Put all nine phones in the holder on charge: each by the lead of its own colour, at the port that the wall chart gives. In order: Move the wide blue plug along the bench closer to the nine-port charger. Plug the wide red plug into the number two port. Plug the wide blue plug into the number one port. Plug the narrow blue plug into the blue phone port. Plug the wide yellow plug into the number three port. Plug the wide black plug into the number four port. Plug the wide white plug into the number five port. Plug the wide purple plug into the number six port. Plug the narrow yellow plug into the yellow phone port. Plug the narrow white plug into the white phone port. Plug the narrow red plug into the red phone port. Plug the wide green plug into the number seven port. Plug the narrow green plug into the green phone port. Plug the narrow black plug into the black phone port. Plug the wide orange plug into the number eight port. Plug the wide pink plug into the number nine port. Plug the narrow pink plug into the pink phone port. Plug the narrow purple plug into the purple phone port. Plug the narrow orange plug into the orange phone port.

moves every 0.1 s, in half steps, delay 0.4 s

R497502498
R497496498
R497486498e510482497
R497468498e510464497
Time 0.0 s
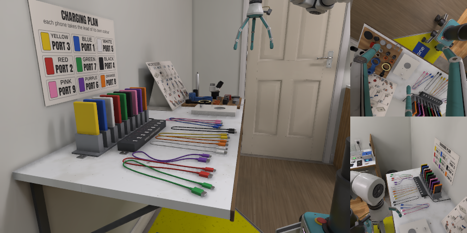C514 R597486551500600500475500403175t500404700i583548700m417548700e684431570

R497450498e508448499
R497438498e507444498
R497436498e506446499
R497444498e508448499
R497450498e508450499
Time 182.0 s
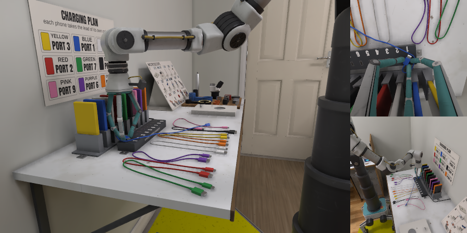C514 R457558422501600500421501439015t500481699i510506700m490506699e546477446

R525500494500494500500
R525500494500490500500
R522502491500478500500
R518502493500464500500
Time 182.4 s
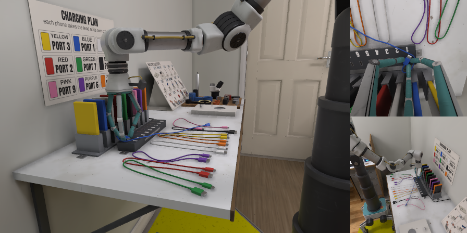C514 R458558421500600500421500438015t500481699i510506699m490506699e548478447

R512500494500456500500
R508500496500454500500
R506500495500454500500
R507500498500454500500
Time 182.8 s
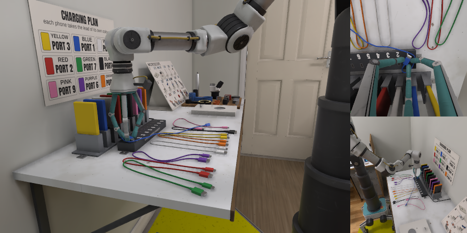C514 R462558420500600500429500430016t500481699i510506699m490506699e550479449

R507500498500452500500
R506500499500452500500
R507500498500454500500
R507502498500454500500
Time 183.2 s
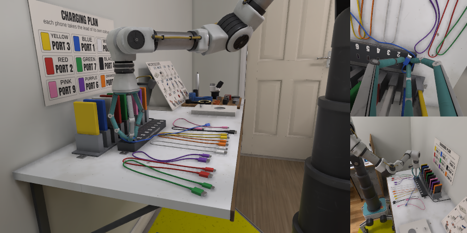C514 R463558419500600501451501413016t500481699i510506699m490506699e550478451

R507502498498454499500
R506500499499454502500
R504500501499454502500
R507500500500454500500
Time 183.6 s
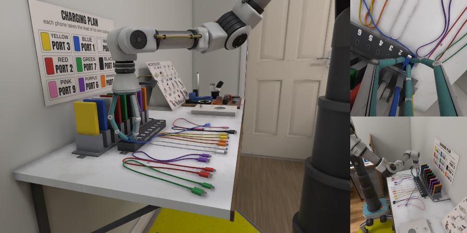C514 R463558418500600501477501403016t500481699i510507700m490506699e549476454

R507500500500452500500
R506500499500452500500
R506502499500452500500
R504500501500454500500
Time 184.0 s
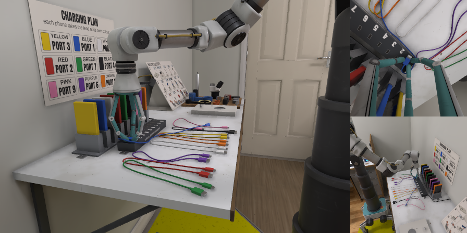C514 R464558418499600500501500400016t500481699i510507700m490506699e548474456

R506502502498454499500
R506500502498456499500
R504500501500470500500
R504500501500484500500
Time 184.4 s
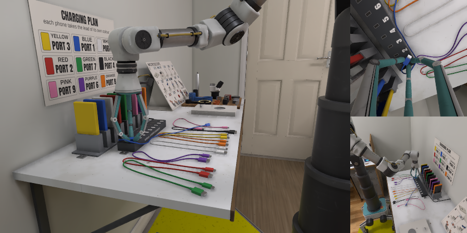C514 R464558418500600501530501405016t500481699i510507700m490506699e547472459

hold
hold
hold
R503500500500484500500
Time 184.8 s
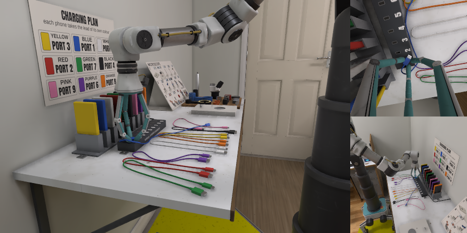C514 R465558418500600500551500414016t500481699i510507700m490506699e547470460

R504500501500468500500
R504500501499456502500
R506502502499454502500
R504500501499454502500
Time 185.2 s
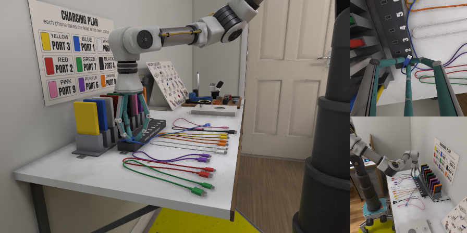C514 R465558418500600500553500415016t500481699i510507700m490506699e547470460

R504500501500454500500
R504502501500452500500
R504502501500452500500
R506500502500452500500
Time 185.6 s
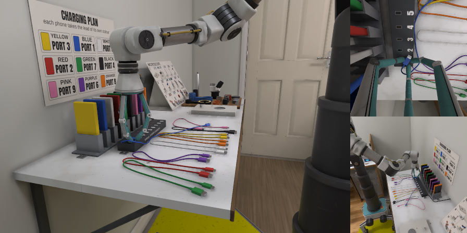C514 R465558418500600500574500432016t500481699i510507700m490506699e546468462

R505500504500454500500
R506500502500454500500
R503502502500452500500
R503500502500452500500
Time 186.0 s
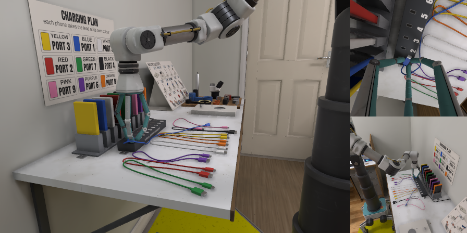C514 R466558418500600500590500456016t500481699i510507700m490506699e545466464

R503500502500452500500
R504500501500454500500
R504500501500454500500
R502500501500454500500
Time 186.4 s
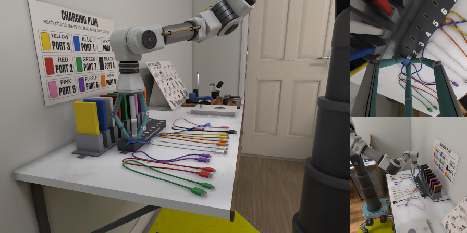C514 R466558418500600500599500487016t500481699i510507700m490506699e544464465

R502500501500452500500
R503502502500452500500
R503502502499456502500
R503500502499468502500
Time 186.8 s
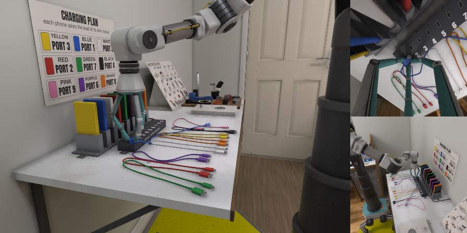C514 R466558418500600500599500511016t500481699i510507700m490506699e543462466

hold
hold
hold
hold
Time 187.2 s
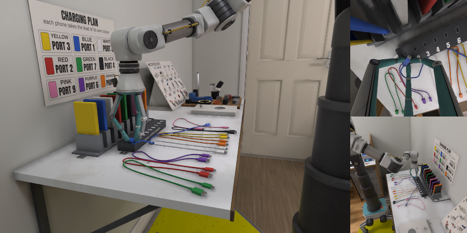C514 R466558418500600500593500536016t500481699i510507700m490506699e542460467

R502502501
R502504501
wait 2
Rt500499501i499498500m502500500
Rt500498501i498497500
Ri497496500m503499500
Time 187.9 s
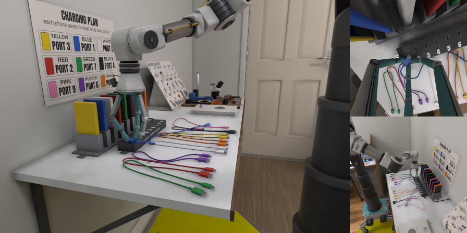C514 R466558418500600500592501539016t500481699i510507699m490506699e542460467

Ri497496500
Rt500502499m501499500
Rt500498500i499497499m499500500
Rt500489500i500497499
